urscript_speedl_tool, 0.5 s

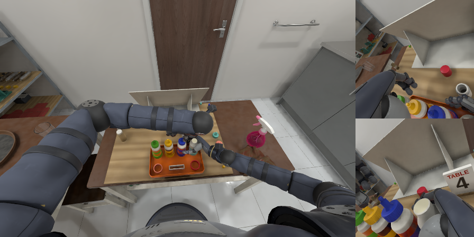R 32 612 323, -93 35 -6, -6 0 100, 57, tips 15 10 125, 21 83 126, 4 81 125, -12 82 122, -27 83 109. L 2 504 321, -1 100 0, 74 1 -68, 64, tips 15 -8 125, 24 -92 126, 6 -83 125, -10 -40 66, -21 -39 60. Base. Camera 701, 0 77 64, 100 0 0

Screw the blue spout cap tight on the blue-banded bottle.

speedl(in_tool([-0.001, 0.004, 0.000, 0.00, 0.00, 0.00]), a=5) # right
rq_move(133) # right
set_thumb([0.000, -0.001, 0.000]) # right
set_index([0.000, -0.018, 0.000]) # right
set_middle([0.001, -0.016, 0.000]) # right
set_ring([-0.002, -0.016, 0.000]) # right
set_little([0.000, -0.013, 0.000]) # right
speedl(in_tool([0.014, 0.018, -0.003, 0.00, 0.01, -0.09]), a=5) # left
rq_move(122) # left
set_thumb([0.000, -0.017, -0.002]) # left
set_index([0.000, 0.019, 0.000]) # left
set_middle([0.000, 0.011, -0.002]) # left
set_ring([0.000, -0.002, -0.004]) # left
set_little([-0.001, 0.000, -0.003]) # left
set_base([0.000, 0.000, 0.000])
